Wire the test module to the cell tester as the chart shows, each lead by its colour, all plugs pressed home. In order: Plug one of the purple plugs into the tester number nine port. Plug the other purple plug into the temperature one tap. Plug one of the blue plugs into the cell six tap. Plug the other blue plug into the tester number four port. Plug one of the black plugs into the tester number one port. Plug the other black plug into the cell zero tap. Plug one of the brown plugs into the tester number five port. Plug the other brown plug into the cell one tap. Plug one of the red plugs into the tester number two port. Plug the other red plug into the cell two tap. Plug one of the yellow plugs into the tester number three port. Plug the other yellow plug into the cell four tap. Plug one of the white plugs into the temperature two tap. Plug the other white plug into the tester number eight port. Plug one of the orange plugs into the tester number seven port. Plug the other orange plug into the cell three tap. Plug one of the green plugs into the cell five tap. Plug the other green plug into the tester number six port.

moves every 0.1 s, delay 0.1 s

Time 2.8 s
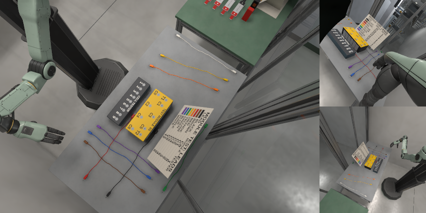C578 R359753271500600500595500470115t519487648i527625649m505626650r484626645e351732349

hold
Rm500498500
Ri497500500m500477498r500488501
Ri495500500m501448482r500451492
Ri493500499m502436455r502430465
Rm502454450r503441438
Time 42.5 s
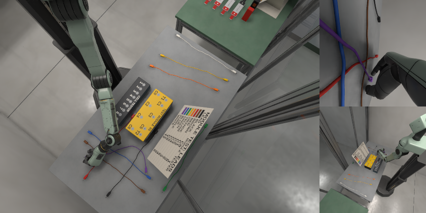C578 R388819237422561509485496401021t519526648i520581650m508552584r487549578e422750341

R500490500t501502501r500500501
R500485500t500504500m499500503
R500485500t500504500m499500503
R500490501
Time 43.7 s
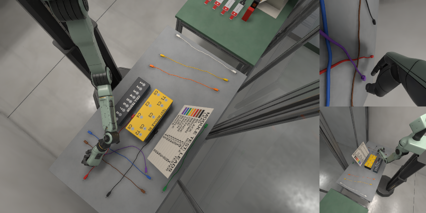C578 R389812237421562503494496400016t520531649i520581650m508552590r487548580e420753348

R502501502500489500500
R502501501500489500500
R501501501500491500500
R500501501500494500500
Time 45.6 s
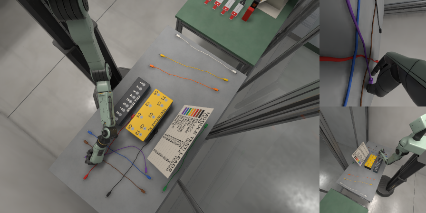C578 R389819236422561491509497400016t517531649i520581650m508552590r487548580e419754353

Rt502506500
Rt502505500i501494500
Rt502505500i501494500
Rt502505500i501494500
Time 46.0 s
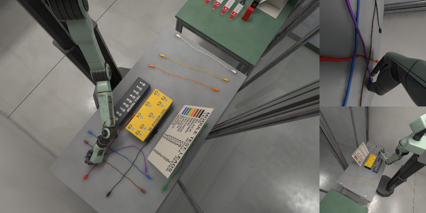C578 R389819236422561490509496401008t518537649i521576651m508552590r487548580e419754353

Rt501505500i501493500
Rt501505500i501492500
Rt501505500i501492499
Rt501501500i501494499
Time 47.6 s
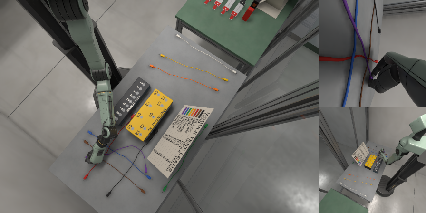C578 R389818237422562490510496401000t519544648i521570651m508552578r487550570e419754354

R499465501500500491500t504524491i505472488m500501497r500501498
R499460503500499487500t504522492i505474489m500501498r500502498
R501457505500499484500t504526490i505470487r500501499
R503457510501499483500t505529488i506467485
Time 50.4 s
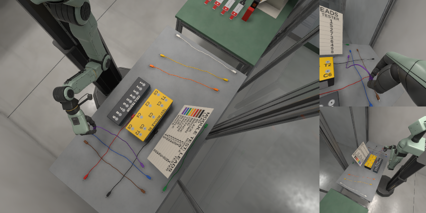C578 R411767276519598495511493401000t519542649i522569651m508554575r487552567e414763375

R500525500e501521502
R500521500e500521500
R500519500e500520499
R500519500e500520499
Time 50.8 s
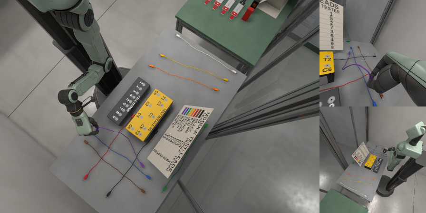C578 R411779276519598495511493401001t519542649i522569651m508554575r487552567e414774376

R500519500e500520499
R500520500e500520500
R500519500e500520500
R501519500e500520499
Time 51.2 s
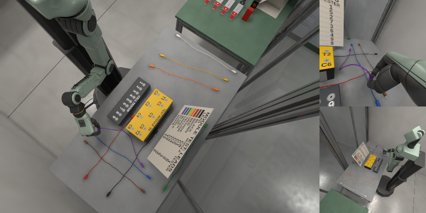C578 R411788276519598495511493401001t519542649i522569651m508554575r487552567e414783376

R500520500e500520500
R500519500e500520500
R500516500e499520498
R500511500e498518496
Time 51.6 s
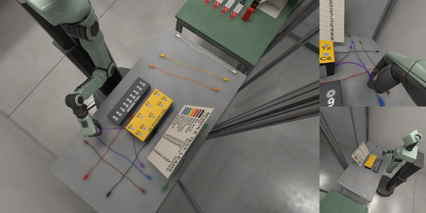C578 R411796276519598495511493401001t519542649i522569651m508554575r487552567e414792375

R500505500
hold
Ri503483494
hold
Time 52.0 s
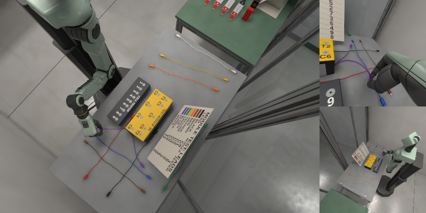C578 R411797276519598495511493401001t519542649i522569651m508554575r487552567e413795374

hold
R503498505501500497500
R506494511501499494500
R510490516502499490500
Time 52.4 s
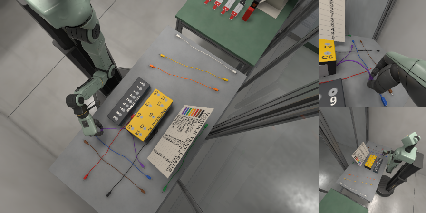C578 R412796278522597496511494401000t519542649i522569651m508554575r487552567e413794375

R513487520503499487500
R516485522503499486500t505520493i503481493
R519484523504499485500t506524491i504477491
R522487522505499484500t506527490i505474489
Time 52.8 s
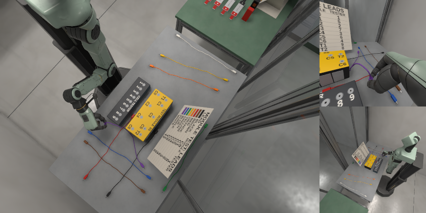C578 R420789289543590501511496401000t520542648i523569651m508554575r487552567e415795379

R524492519505499484500t506530488i505471487
R520506514504500487500t506533486i506468485
R513519509503500490500t507536483i507465482
R506520505502500494500t507534485i507467484
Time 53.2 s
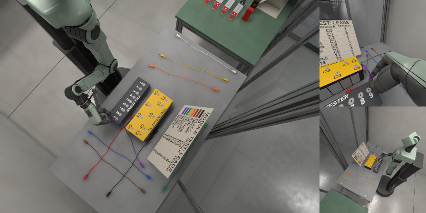C578 R429789295558581506511499401000t520543648i522569651m508554575r487552567e417795384

R501515502t506528489i505472488
R500509500t506526490i505473489
Rt505519494i503481493m500501499r500501499
Rt505517495i503483494r500501500
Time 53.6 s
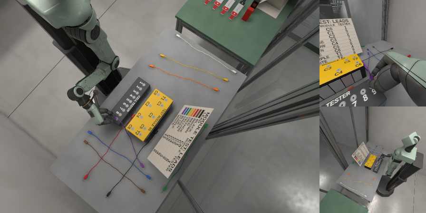C578 R430795296561579507511500401000t520543648i521569651m508554575r487552567e420794390

hold
Rt504518494m500500501r500500501
hold
hold
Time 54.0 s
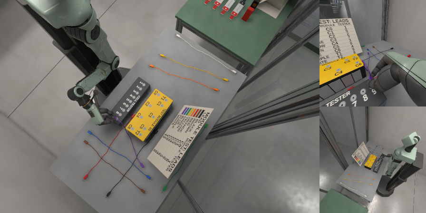C578 R430795296561579507511500401001t521542649i522569651m508555575r486552567e420794390

R501504499500500502500
R502508497500500504500
R502508498
R501506500
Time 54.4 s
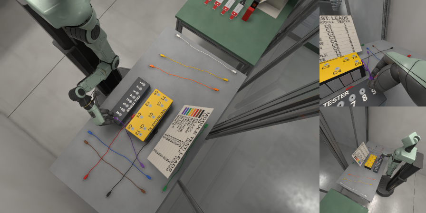C578 R430798295558581507511501401001t521542649i522569651m508555575r486552567e420794390

R500505500
R499505500
R500504501
R500504501t502518494
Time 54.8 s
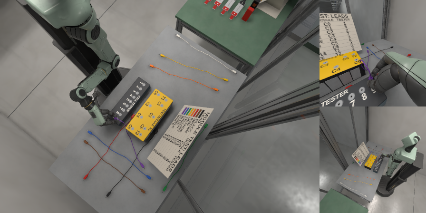C578 R430799295558581507511500401001t521542649i522569651m508555575r486552567e420794391

Rt502521493i503478492r500499500
Rt503525491i505475490
Rt503528489i505472488
Rt504531487i502468484
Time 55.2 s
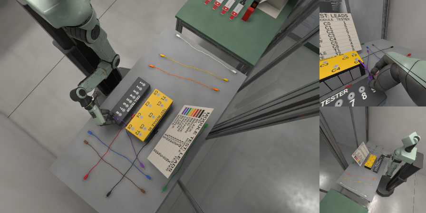C578 R430800296558581507511500401000t521543648i533568651m508555575r486552567e420794392

R501502499t507535483i495465480
R501507501t511535484i502464481
R500510503t513536484i506467483
R500510503
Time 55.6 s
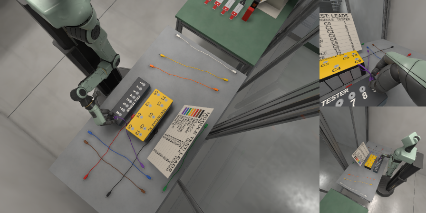C578 R431800296559581506511500401000t516542648i523567650m508555575r486552567e421794392

Rt507536484i506465482
hold
hold
R502510502
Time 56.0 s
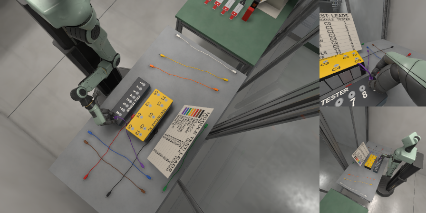C578 R430801296559581506511499401000t518542648i522568650m508555575r486552567e421794393

R503513502
R503515503
R503517503
hold
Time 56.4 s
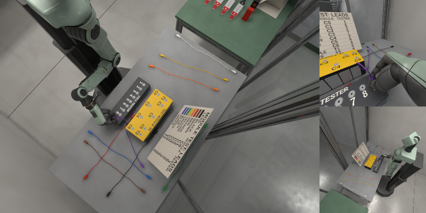C578 R431802296559581506511499401000t518543648i522568651m508555575r486552567e422794395

hold
hold
R502508502
R502505501
R502502501
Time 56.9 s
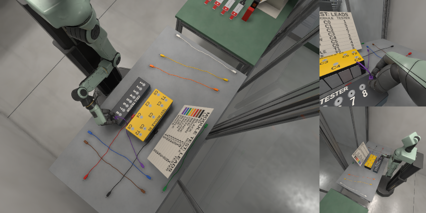C578 R431803296559581506511499401000t518543648i522569651m508555575r486552567e422794395

R502499500
R501499500
hold
hold
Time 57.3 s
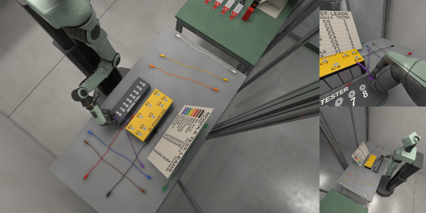C578 R431803296558581507511500401000t517543648i522569651m508555575r486552567e421794394

Rt506528489i505469486
Rt505521493i504476490m500500498r500501498
Rt505518494i503480492m500500499r500501499
Rt505521493i503476490
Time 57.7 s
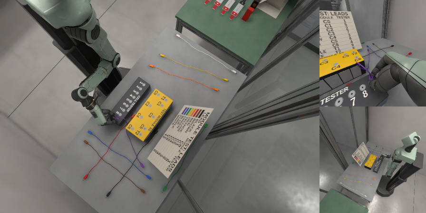C578 R431803296558581507511500401000t517543648i523569651m508555575r486552567e421794394

Rt505521493i503477491
Rt504515495i503483494
R500503501t501505499i501494499
R500505501t500499500i501500500
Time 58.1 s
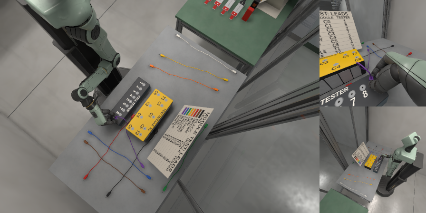C578 R431803296558581507511500401000t517542648i521569651m508555574r486552566e421794394

Ri500501500
R501502500t500499500
R498495500t500499500i500500499
R494489499t500497500i500502499m500500501
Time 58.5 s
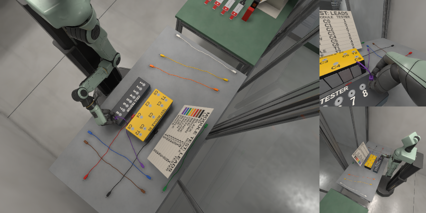C578 R431803296558581507511501401003t517541648i521572651m508555574r486552566e421794394

R491484499t501494500i499507499m500498504r500498504
R490481499t502494500i499508499m500496506r500496507
R492484499i499505499m500499505r500497509
R495489499t501499500i499501500m500500508r500498508
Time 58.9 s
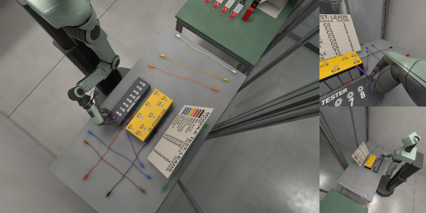C578 R427796296558581506511500401011t518535648i521579650m508552579r487549572e419794388

R497495500i500499500m500500507r500500506
R499498500m500500506
Rr500500502
Rm500500503
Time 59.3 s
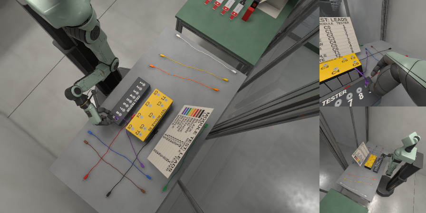C578 R426794296558581507511500401011t519535648i521579650m508552587r487549579e419794387

R500499500t500497500i499502500m500500502
R501492499498498501500
R501484497497497501500
R503480493494494502500t501499500
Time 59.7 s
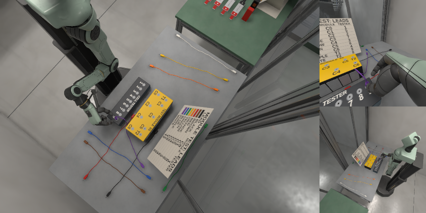C578 R426791295558582506513498401015t519532648i520580650m508552589r487548580e418795386

R505480489490491504500
R508484484489489505500
R511488480488488505500
R512492477487488505500
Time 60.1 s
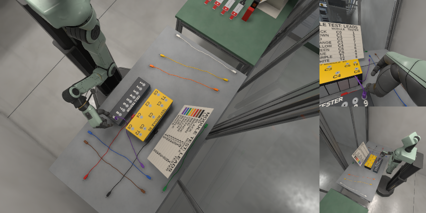C578 R429784289552586502527486405015t520532648i520580650m508552589r487548580e414795378

R512495477487488505500
R512498477488488505500
R513500477488488505500
R513502478487489504500
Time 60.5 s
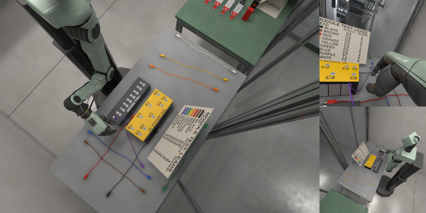C578 R435782277544590494549470418015t520532648i520580650m508552589r487548580e411794368

R513504479487489504500
R513504480487488505500
R513505480487488505500
R512506479487489505500
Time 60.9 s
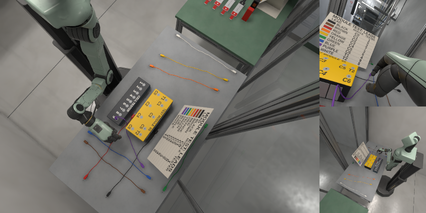C578 R440783269540591485564461433015t520532648i520580650m508552589r487548580e411793364

R512507480487489505500
R513507481487488505500
R513507482487488505500
R512507482487489505500
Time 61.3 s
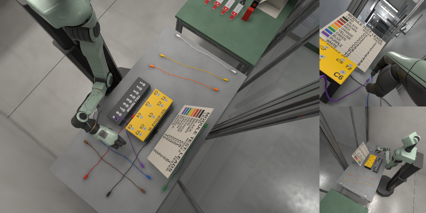C578 R447787258536589473579455458015t520532648i520580650m508552589r487548580e411792356

R513508482487488505500
R513509482488488505500
R512508483488488505500
R512509484487488505500
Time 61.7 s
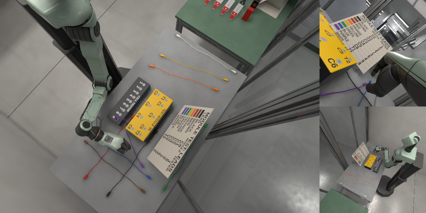C578 R452791250535586463588456482015t520532648i520580650m508552589r487548580e412790349

R512509484487489505500
R513509484488489505500
R512510484488488505500
R512511484487488505500
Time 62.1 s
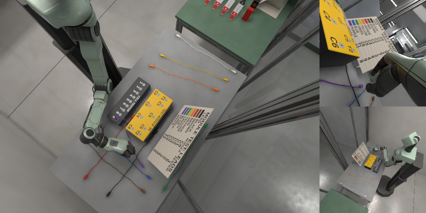C578 R458795242537580453592462507015t520532648i520580650m508552589r487548580e413787343

R512511485487488505500
R512511486488488505500
R512511486488488506500
R512511486487489506500
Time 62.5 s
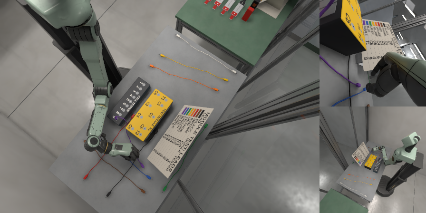C578 R464800235540573445591473531015t520532648i520580650m508552589r487548580e415784336

R511513487488489505500
R511514487488488505500
R511514488488488505500
R510515489489490505500
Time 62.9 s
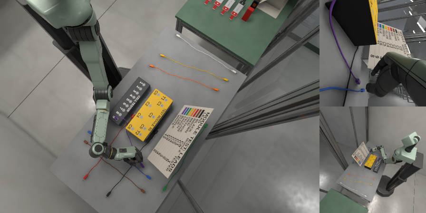C578 R469805230545566440586486549015t520532648i520580650m508552589r487548580e416782331

R509516491491492504500
R506516494495495503500
R503514497
R501508499
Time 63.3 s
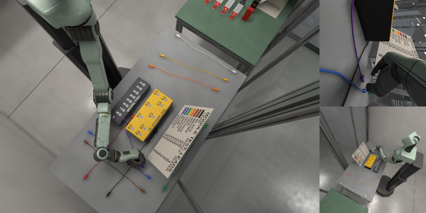C578 R472812226548562438581496559015t520532648i520580650m508552589r487548580e418779326

hold
hold
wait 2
R500507500501499500500
R501514500501499501500
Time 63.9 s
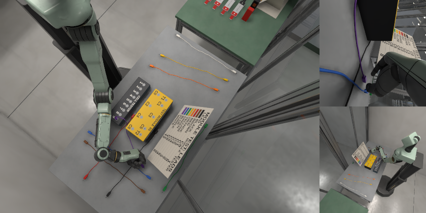C578 R472813226548562438581496559015t520532648i520580650m508552589r487548580e418779326

R501516499501499501500
R500513500
R500507500
hold
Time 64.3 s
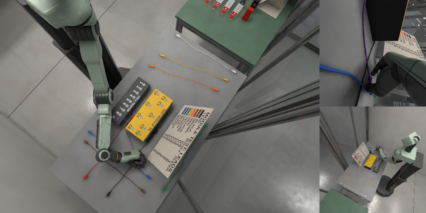C578 R473819226548563440580496560015t519532648i520580650m508552589r487548580e418778325

Rt502499501
Rt503499501
R500502500t502500501i500499500
Rt502504500i500496500
Rt502505500
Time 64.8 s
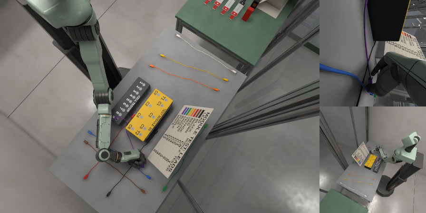C578 R472819226548563439580496560015t517532649i520580650m508552589r487548580e418778325

Rt502506500i500495500
Rt502505500i501494500
Rt502505500i501494500
Rt502505500i501493500
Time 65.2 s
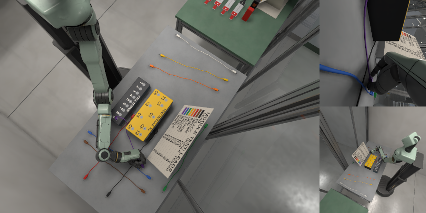C578 R472819226549563439580496560008t518538649i520577651m508552589r487548580e418778325

Rt501505500i501492499
Rt501505500i501491499
Rt501505500i501491499
Rt501501500i501495499
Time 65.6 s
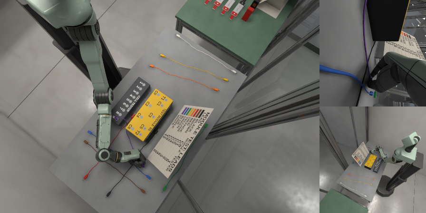C578 R473819226549563440580496560001t519542649i521573651m508552589r487548580e418778325

Rt502513495i503483494m500500498r500500498
Rt504526489i506470487m500500496r500500496
Rt505535483i508462481
Rt505534484m500500496r500500496
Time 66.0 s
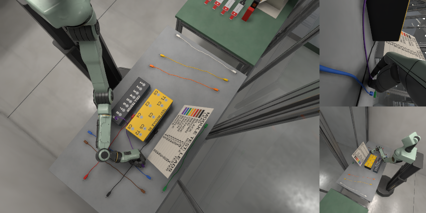C578 R473819226549563440580496560000t519545648i521571651m508552586r487548577e418778325

Rm500500496r500500497
Rt505533485m500500496r500500497
Rm500500496r500501497
hold
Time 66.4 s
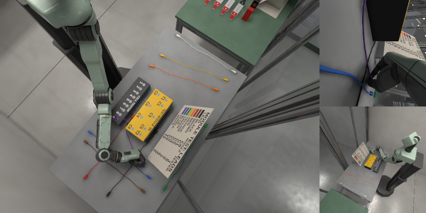C578 R473819226549563440580496560000t519545648i521571651m508552582r487548573e418778325

R499502499m500500496r500501497
R500494500501501501500
R500483501502501500500m500501497r500501497
R501470503507503499500t505531486i507465483
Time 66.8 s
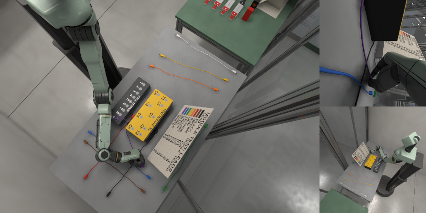C578 R473816226548564440580495559000t519545648i521571651m508553577r487550569e418778325

R502462506512506499500t504524491i505472488m500501498r500501498
R504460511514507499500t503516494i504479492m500501498r500501498
R505460515516507498500t503520492i503475490r500502499
R506462519516507498500t504524490i503472488
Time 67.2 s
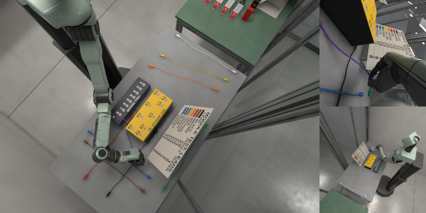C578 R473801230544573448585484550000t518544648i523571651m508554575r487551567e418778325

R507465522516507498500t505528489i506470487m500500501
R508469526517508499500t506532486i507467484
R508472529517508499500t506535484i507464482
R509475531516507499500
